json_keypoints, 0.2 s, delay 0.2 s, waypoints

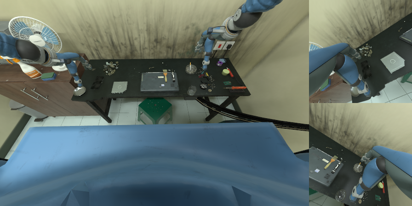R 700 -328 1050, 0 0 -100, 100 0 0, 154, tips 26 -17 196, 37 167 199, 7 168 200, -22 168 194. L 652 498 953, 1 -1 -100, -100 1 -1, 146, tips 26 11 198, 42 -161 200, 11 -161 200, -18 -64 106. Camera 89 1 1487, 51 -1 -86, -2 -100 0
{"right": {"points": [700.7, -327.7, 1170.4, 613.6, -327.6, 1050.7, 787.2, -327.6, 1050.2], "thumb": [26.3, -17.3, 196.4], "index": [37.1, 167.0, 198.5], "middle": [7.0, 167.8, 199.6], "ring": [-22.1, 168.4, 193.7]}, "left": {"points": [651.0, 499.1, 1073.0, 568.7, 498.2, 952.6, 734.4, 497.3, 953.4], "thumb": [26.3, 10.6, 198.3], "index": [42.2, -161.1, 200.0], "middle": [10.9, -160.9, 199.8], "ring": [-18.4, -64.5, 106.0]}}

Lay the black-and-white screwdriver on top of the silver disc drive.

{"right": {"points": [700.4, -327.8, 1170.6, 613.5, -327.6, 1050.7, 787.1, -327.8, 1050.5]}, "left": {"points": [651.6, 500.8, 1074.8, 568.8, 500.9, 955.0, 733.7, 500.4, 954.6], "thumb": [26.4, 10.4, 198.4], "middle": [10.9, -161.1, 199.8], "ring": [-18.3, -64.5, 106.1]}}
